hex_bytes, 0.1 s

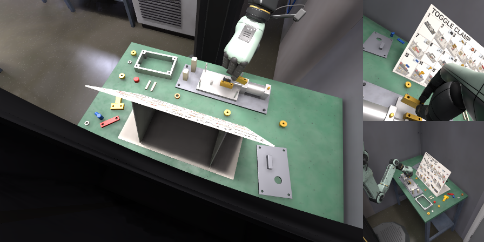R 180 477 384, -1 100 -2, -55 -2 -83, 0, tips 20 46 147, 22 69 149, 8 54 76, -14 52 67. Base. Camera 1405, -1 92 40, 100 1 0

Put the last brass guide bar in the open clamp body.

7917B4817801800773FFF800800800800800800800800800800800800800800800
